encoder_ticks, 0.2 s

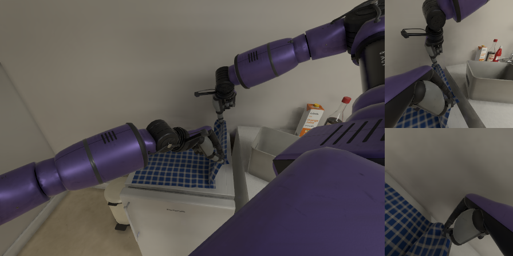R joints -37 121 17 106 63 -61 88, 720 -753 173, -9 -13 -99, 75 -66 1, 0, tips 27 68 217, 29 93 218, 11 79 110, -17 75 98, -38 73 89. L joints 79 -13 -91 79 -110 37 -121, 478 -509 170, -44 -42 -79, -65 76 -4, 0, tips 27 -76 214, 28 -101 219, 12 -79 109, -18 -75 98, -39 -73 89. Torso joints 523. Head -38 34. Camera 112 -56 728, 65 -51 -57, -61 -79 1
1626,3420,2243,3251,2765,1359,3044,0,27,68,217,29,93,218,11,79,110,-17,75,98,-38,73,89,2946,1901,1011,2949,796,2471,667,0,27,-76,214,28,-101,219,12,-79,109,-18,-75,98,-39,-73,89,523,1617,2435

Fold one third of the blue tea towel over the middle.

1592,3452,2263,3238,2774,1366,3052,0,29,96,206,34,69,207,11,79,110,-18,76,98,-38,72,90,2930,1925,1019,2943,842,2458,626,0,30,-95,206,33,-71,207,12,-79,109,-18,-75,98,-38,-73,89,523,1617,2433
